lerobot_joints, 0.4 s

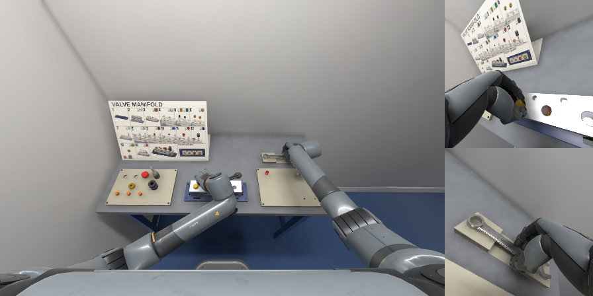R joints 22 27 -20 58 25 -39 15, 649 -352 15, -1 0 -100, 100 -3 -1, 24, tips 17 26 124, 25 67 125, 6 67 124, -13 40 66. L joints 8 14 -56 96 -22 -93 97, 451 60 73, 0 0 -100, -78 -63 0, 14, tips 17 -32 123, 25 -61 124, 6 -63 124, -13 -40 64. Torso joints 867. Base. Head 0 52. Camera 126 -2 752, 62 0 -78, 0 -100 0
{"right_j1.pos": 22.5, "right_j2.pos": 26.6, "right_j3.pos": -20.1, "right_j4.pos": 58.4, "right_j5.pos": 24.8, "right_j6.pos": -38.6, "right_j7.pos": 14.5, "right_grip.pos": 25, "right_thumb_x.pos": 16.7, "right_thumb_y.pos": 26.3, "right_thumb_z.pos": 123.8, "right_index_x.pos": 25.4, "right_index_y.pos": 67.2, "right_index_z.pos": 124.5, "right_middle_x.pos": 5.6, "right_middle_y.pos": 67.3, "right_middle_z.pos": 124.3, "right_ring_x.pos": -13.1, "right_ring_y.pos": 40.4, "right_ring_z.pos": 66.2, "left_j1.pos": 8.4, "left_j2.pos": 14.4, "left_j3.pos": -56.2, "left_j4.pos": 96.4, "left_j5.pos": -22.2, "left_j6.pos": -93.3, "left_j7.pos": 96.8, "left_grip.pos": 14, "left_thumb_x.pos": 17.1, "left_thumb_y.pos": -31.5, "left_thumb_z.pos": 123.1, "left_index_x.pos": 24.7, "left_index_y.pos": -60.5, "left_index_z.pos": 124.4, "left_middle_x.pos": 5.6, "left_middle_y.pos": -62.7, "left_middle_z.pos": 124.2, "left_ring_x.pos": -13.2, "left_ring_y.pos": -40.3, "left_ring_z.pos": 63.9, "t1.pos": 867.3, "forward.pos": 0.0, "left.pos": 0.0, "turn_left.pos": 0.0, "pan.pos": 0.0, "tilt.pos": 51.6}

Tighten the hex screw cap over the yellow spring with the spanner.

{"right_j1.pos": 22.7, "right_j2.pos": 26.5, "right_j3.pos": -20.2, "right_j4.pos": 57.9, "right_j5.pos": 25.0, "right_j6.pos": -38.4, "right_j7.pos": 14.3, "right_grip.pos": 25, "right_thumb_x.pos": 16.8, "right_thumb_y.pos": 26.4, "right_thumb_z.pos": 123.8, "right_index_x.pos": 25.4, "right_index_y.pos": 68.2, "right_index_z.pos": 124.6, "right_middle_x.pos": 5.6, "right_middle_y.pos": 68.0, "right_middle_z.pos": 124.7, "right_ring_x.pos": -13.2, "right_ring_y.pos": 40.4, "right_ring_z.pos": 66.3, "left_j1.pos": 12.1, "left_j2.pos": 37.2, "left_j3.pos": -62.1, "left_j4.pos": 109.5, "left_j5.pos": -6.2, "left_j6.pos": -62.0, "left_j7.pos": 65.1, "left_grip.pos": 0, "left_thumb_x.pos": 18.1, "left_thumb_y.pos": -41.2, "left_thumb_z.pos": 120.1, "left_index_x.pos": 24.7, "left_index_y.pos": -55.1, "left_index_z.pos": 123.4, "left_middle_x.pos": 5.6, "left_middle_y.pos": -57.4, "left_middle_z.pos": 122.2, "left_ring_x.pos": -13.2, "left_ring_y.pos": -40.3, "left_ring_z.pos": 58.8, "t1.pos": 867.3, "forward.pos": 0.0, "left.pos": 0.0, "turn_left.pos": 0.0, "pan.pos": 0.1, "tilt.pos": 51.5}
